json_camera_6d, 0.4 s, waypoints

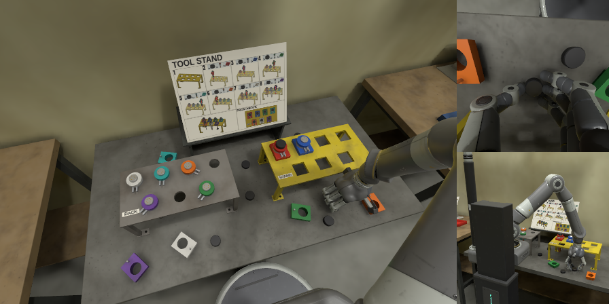R 436 189 846, -2 54 84, -97 20 -15, 32, tips 0 -26 175, 30 22 176, 0 29 178, -30 21 177. Base. Camera 839, 0 -54 -84
{"arm": {"position": [0.436, 0.189, 0.846], "rotation": [0.246, 0.817, -0.521, -0.969, 0.198, -0.148], "gripper": 0.032, "thumb": [0.000, -0.026, 0.175], "index": [0.030, 0.022, 0.176], "middle": [0.000, 0.029, 0.178], "ring": [-0.030, 0.021, 0.177]}, "base": [0.000, 0.000, 0.000]}

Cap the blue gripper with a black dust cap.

{"arm": {"position": [0.437, 0.112, 0.708], "rotation": [0.246, 0.816, -0.523, -0.969, 0.197, -0.149], "gripper": 0.017, "thumb": [0.000, -0.021, 0.174], "index": [0.030, 0.021, 0.176], "middle": [0.000, 0.019, 0.175], "ring": [-0.030, 0.021, 0.176]}, "base": [0.000, 0.000, 0.000]}
